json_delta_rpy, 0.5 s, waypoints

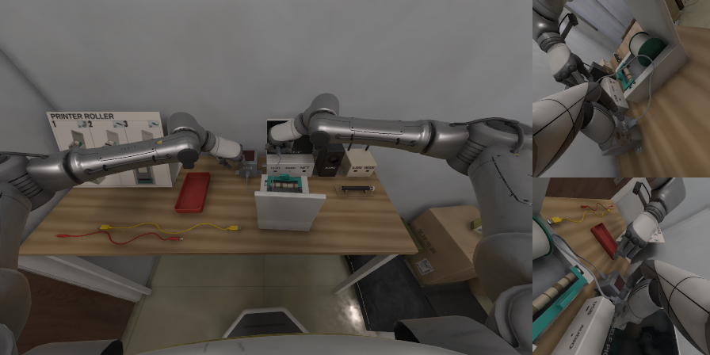R 664 -77 1012, 38 1 -93, 6 100 3, 3, tips 17 36 122, 19 63 124, 7 48 67, -11 47 60. L 627 90 976, 34 0 -94, 0 100 0, 12, tips 15 -30 134, 16 -70 135, 7 -47 80, -11 -43 72. Base. Head -3 48. Camera 135 -4 1459, 66 -3 -75, -5 -100 0

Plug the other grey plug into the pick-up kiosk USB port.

{"right": {"position": {"x": -1.9, "y": -67.7, "z": -1.7}, "rotation": {"roll": -0.1, "pitch": 0.2, "yaw": -13.3}, "grip": 0.00, "thumb": {"thumb_x": -2.5, "thumb_y": 8.6, "thumb_z": -3.2}, "index": {"index_x": 1.5, "index_y": -7.0, "index_z": -3.3}, "middle": {"middle_x": 0.0, "middle_y": 0.0, "middle_z": -0.1}, "ring": {"ring_x": 0.0, "ring_y": 0.0, "ring_z": -0.1}}, "left": {"position": {"x": 0.3, "y": 0.1, "z": 0.1}, "grip": 0.12, "thumb": {"thumb_x": 0.1, "thumb_y": 0.1, "thumb_z": 0.0}, "index": {"index_x": 0.3, "index_y": -0.9, "index_z": -0.1}, "middle": {"middle_x": -0.1, "middle_y": 0.1, "middle_z": 0.0}, "ring": {"ring_x": 0.0, "ring_y": 0.8, "ring_z": -0.3}}, "base": {"forward": 0.1, "left": -0.1, "turn_left": 0.0}}
